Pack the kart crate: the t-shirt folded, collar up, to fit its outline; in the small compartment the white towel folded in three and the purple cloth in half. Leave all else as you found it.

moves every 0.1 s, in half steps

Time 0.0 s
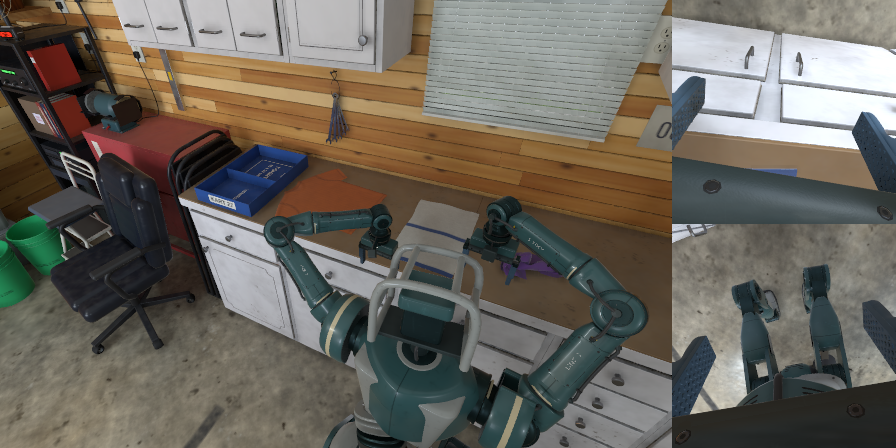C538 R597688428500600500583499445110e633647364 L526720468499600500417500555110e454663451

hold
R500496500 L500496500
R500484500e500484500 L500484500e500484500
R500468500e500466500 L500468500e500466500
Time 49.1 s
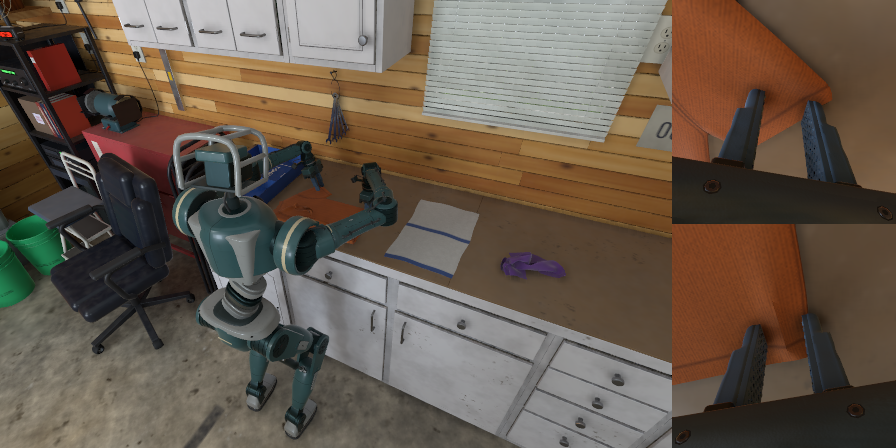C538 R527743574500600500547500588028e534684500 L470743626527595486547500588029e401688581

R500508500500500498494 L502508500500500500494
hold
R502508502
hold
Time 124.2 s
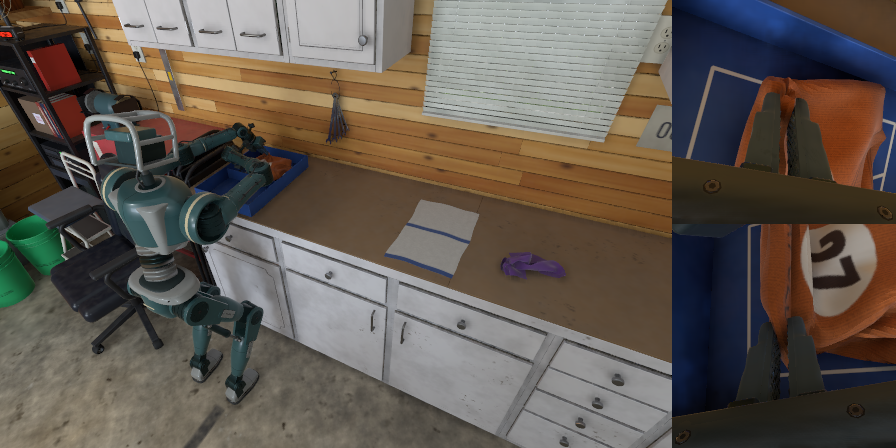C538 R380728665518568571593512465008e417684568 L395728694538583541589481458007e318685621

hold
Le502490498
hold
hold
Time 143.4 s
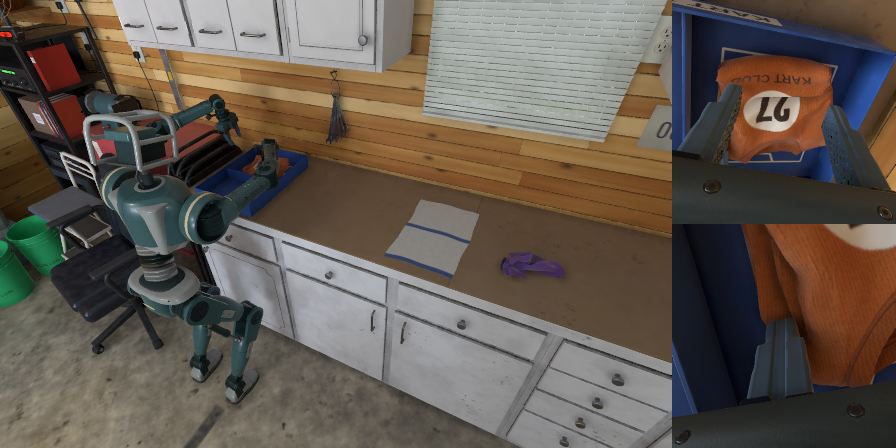C538 R401741649476596517547496588000e423686565 L364698676511597521546476585060e296660624

R500498498498500500500
R499490494496500498500
R497484494496500496500
R495480492498500496500
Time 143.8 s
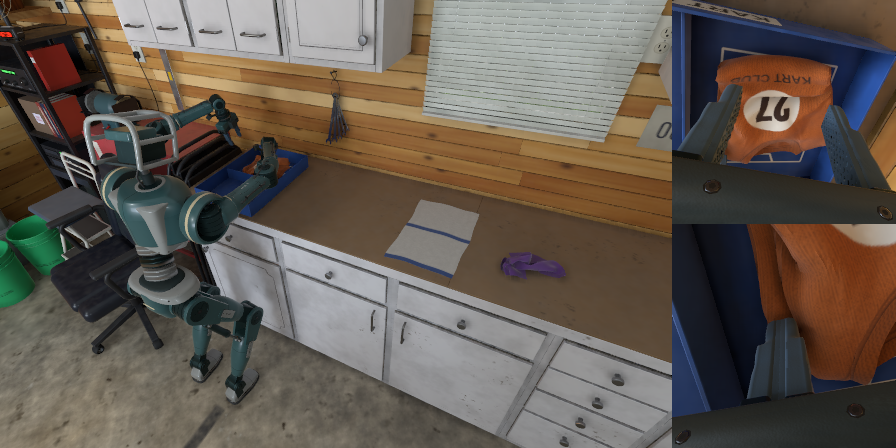C538 R401738648478596515547497588000e422685565 L364698677511597521546476585060e296660624

R491486489
R486496483
R482500480
R482500480
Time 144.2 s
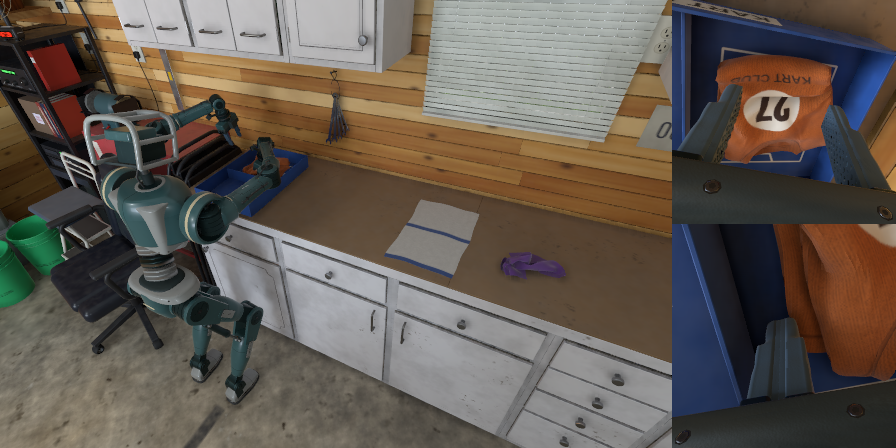C538 R398737644479597515547497588000e426684563 L364698677511597521546476585060e296660624

R487508487
R496520496
R498526500
R498526502
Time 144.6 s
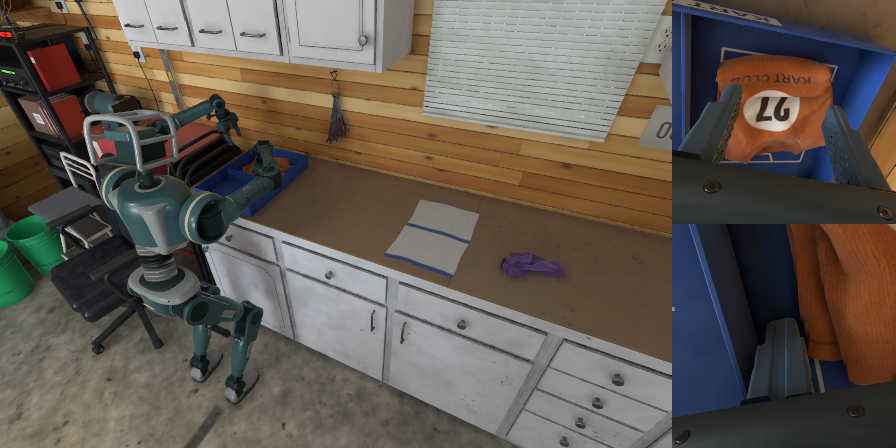C538 R396741643478596515547497588000e427685562 L364698677511597521546476585060e296660624

R501516506
R505506510
R510508515
R510508517
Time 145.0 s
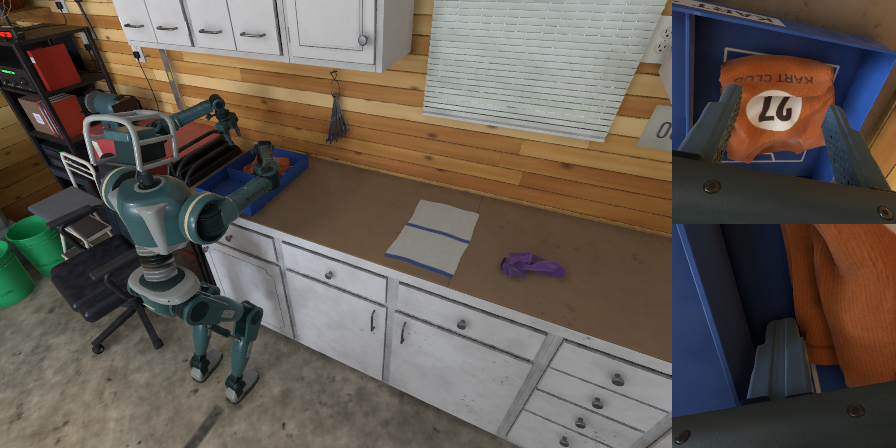C538 R397742645478596515547497588000e425686564 L364698676511597521546476585060e296660624

R510508515
R509508513
R512508515
R512508515
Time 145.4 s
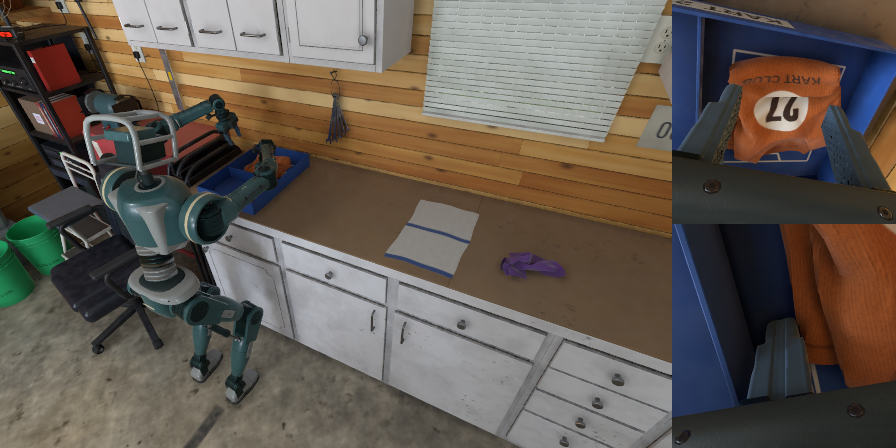C538 R399742648478596515547497588000e422687566 L364698676511597521546476585060e296660624

R512508517
R510508515
R507508511
hold
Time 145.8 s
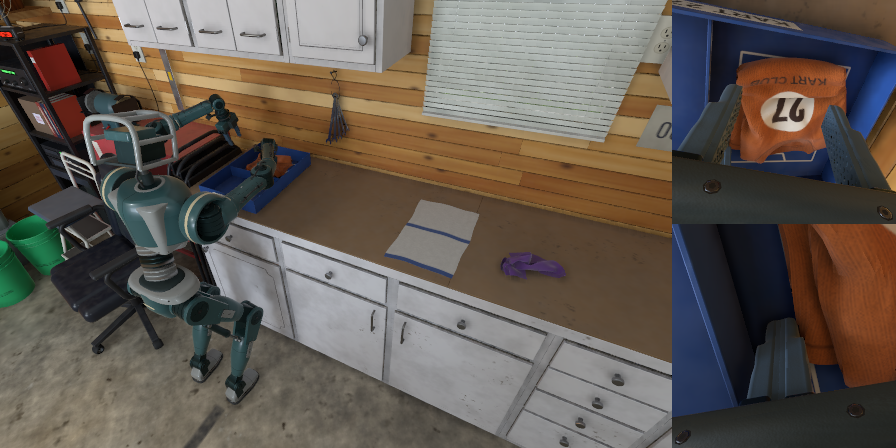C538 R400742650478596515547497588000e418687567 L364698676511597521546476585060e296660624

hold
hold
R500508498
R497508494
R497508490
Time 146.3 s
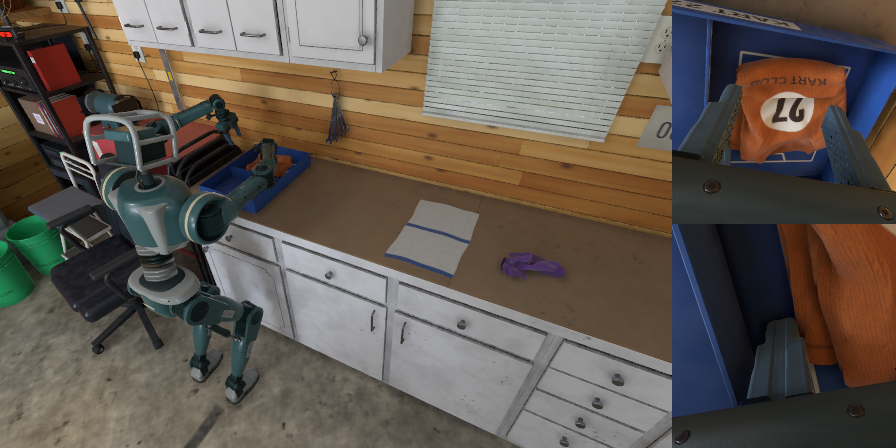C538 R400742650478596515547496588000e419687567 L364698677511597521546476585060e296660624

R495508486
R493508487
R493508487
R493508487
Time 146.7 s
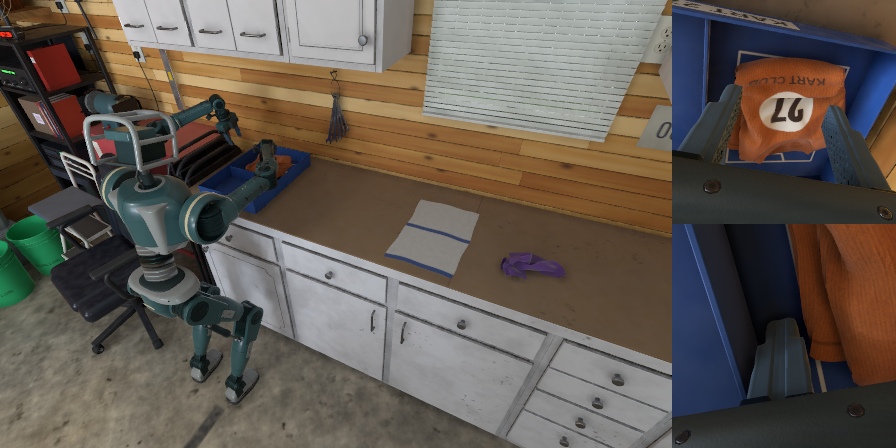C538 R399742648479596516547496588000e422687565 L364698677511597521546476585060e296660624

R493508487e513494493
R493508487e513494491
R493508487
R493508487
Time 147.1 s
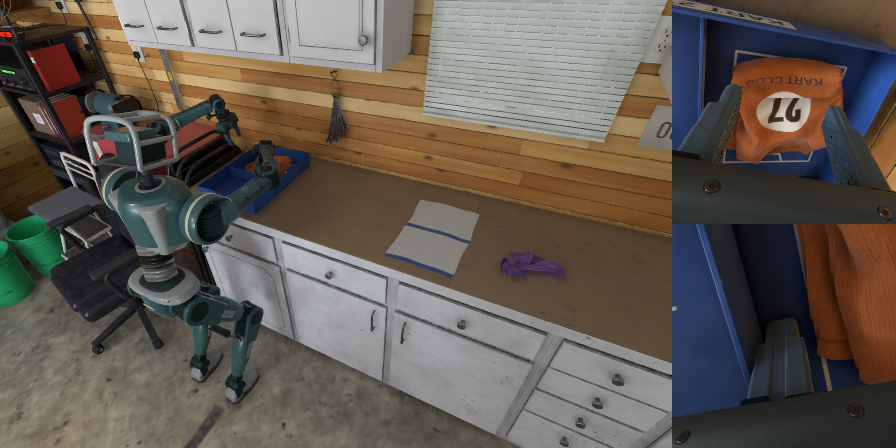C538 R398742646479596516547496588000e425686564 L364698677511597521546476585060e296661624

R493508487
hold
hold
hold
hold
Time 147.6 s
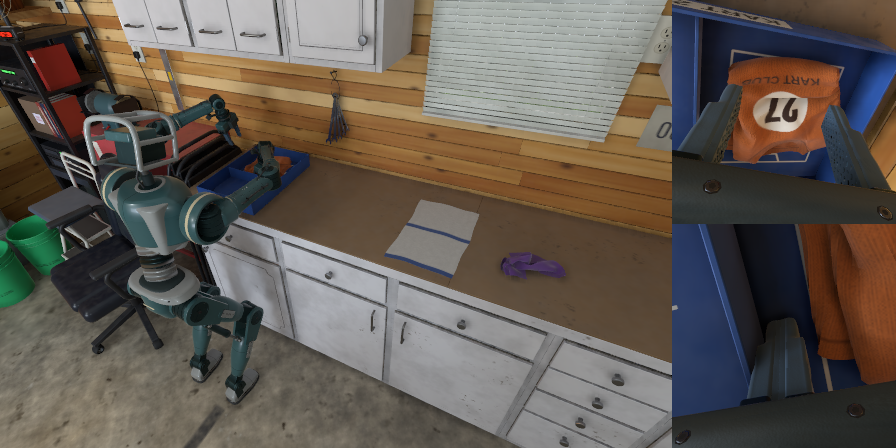C538 R398742644479596516547496588000e426686563 L364698677511597521546476585060e296661624

R497508494
R495508490
R493508489
R495508488
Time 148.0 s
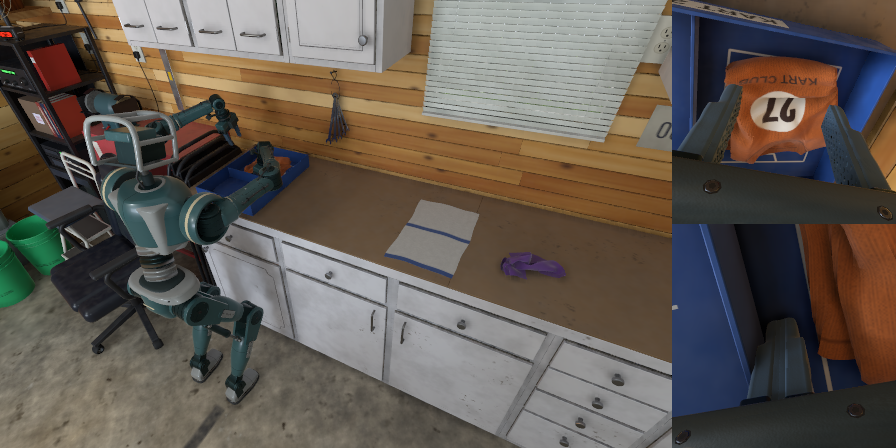C538 R397742643478596516547496588000e427686562 L364698676511597521546476585060e296661624

R495508488
R495508488
R493506489
R493506489
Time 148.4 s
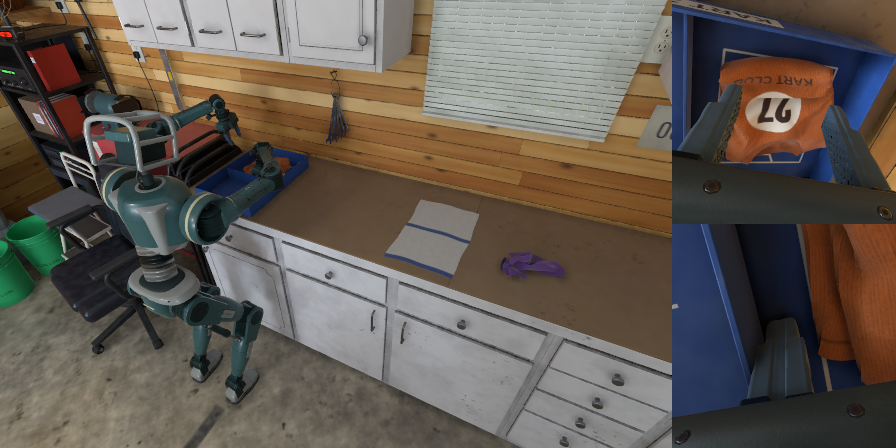C538 R396742641478596516547496588000e429685561 L364698677511597521546476585060e296661624

R497500494
R498494496
hold
R498494498
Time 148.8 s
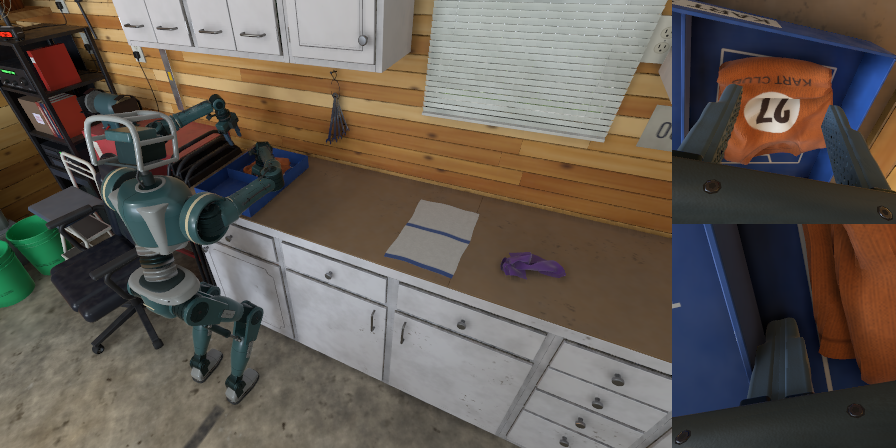C538 R396741641478596515547497588000e429685561 L364698677511597521546476585060e296661624

hold
hold
R500498504
R503498508
R505498510
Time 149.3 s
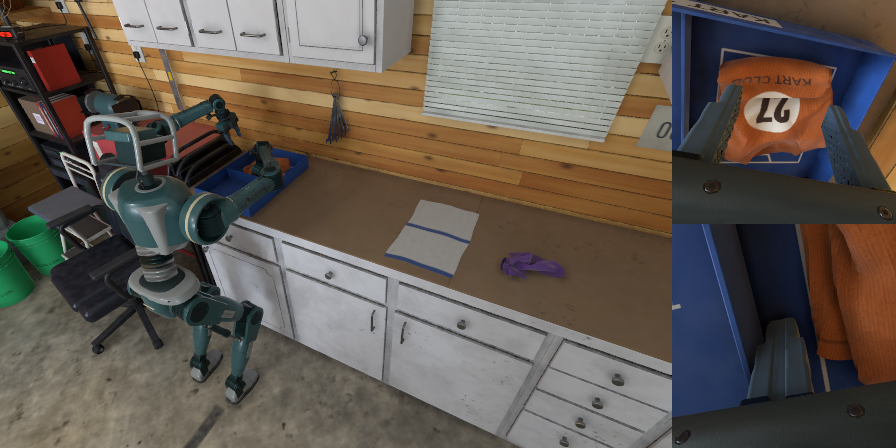C538 R396741642478596515547497588000e428685561 L364698677511597521546476585060e296661624

R505500510
R505500512
R505500514
R508500515
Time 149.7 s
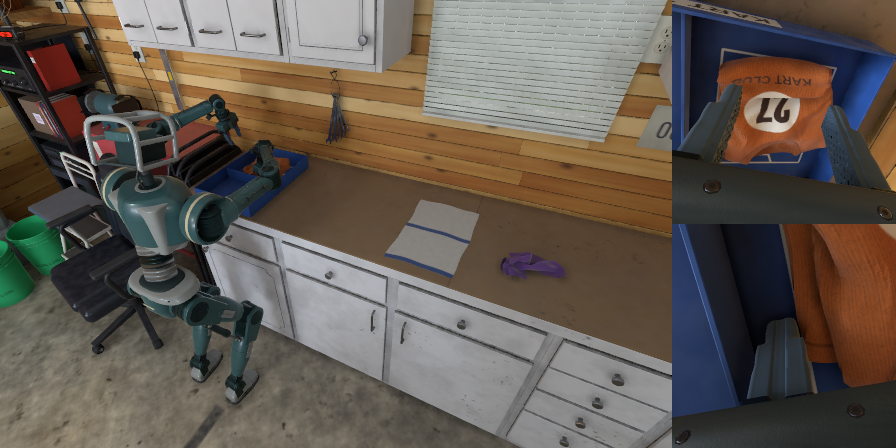C538 R397741644478596515547497588000e426685563 L364698677511597521546476585060e296661624

R510500515
R508500515
R508500515
R508500515
